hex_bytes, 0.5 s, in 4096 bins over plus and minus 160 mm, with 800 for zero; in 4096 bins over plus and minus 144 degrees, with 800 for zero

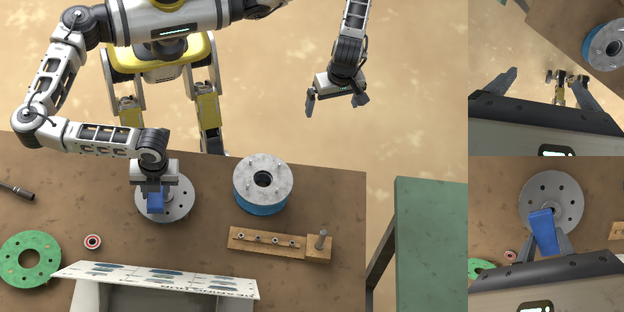R -101 1574 883, 0 100 0, 100 0 1, 39. L 322 1468 1077, 0 100 0, -96 0 -28, 110. Base. Camera 2466, 5 84 53, 100 -6 0

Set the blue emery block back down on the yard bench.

8DD6C47FA7FF802601BC4800800800800800800000800800800
